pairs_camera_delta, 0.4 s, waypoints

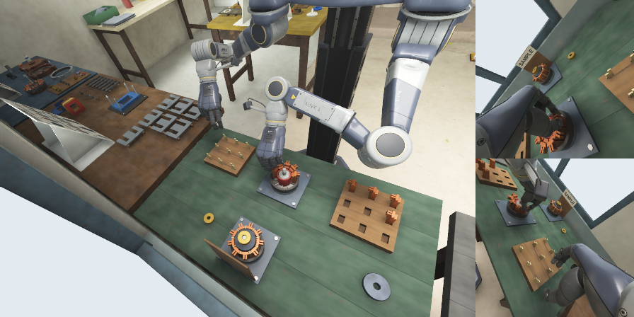R -68 -145 799, 17 62 77, -4 78 -62, 52, tips 15 14 124, 24 81 126, 6 80 125, -10 40 66, -21 39 59. L 109 26 687, 30 69 66, 49 -70 51, 0, tips 16 -36 125, 17 -55 126, 6 -45 63, -10 -42 56, -22 -42 51. Base. Camera 1441, -17 -62 -77

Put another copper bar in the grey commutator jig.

R: position x=+0 y=+0 z=+0 grip=-1 thumb thumb_x=+0 thumb_y=+1 thumb_z=+0 index index_x=+0 index_y=+0 index_z=+0 ring ring_x=+0 ring_y=+0 ring_z=+0 little little_x=+0 little_y=+0 little_z=-1 | L: position x=+1 y=+0 z=+2 rotation rx=+0.2 ry=-0.3 rz=+0.2 thumb thumb_x=+3 thumb_y=-17 thumb_z=-6 index index_x=+2 index_y=+16 index_z=-7 middle middle_x=+0 middle_y=+1 middle_z=+1 ring ring_x=+0 ring_y=+0 ring_z=+0 little little_x=+1 little_y=+1 little_z=+1 | base forward=+0 left=+0 turn_left=+0.0
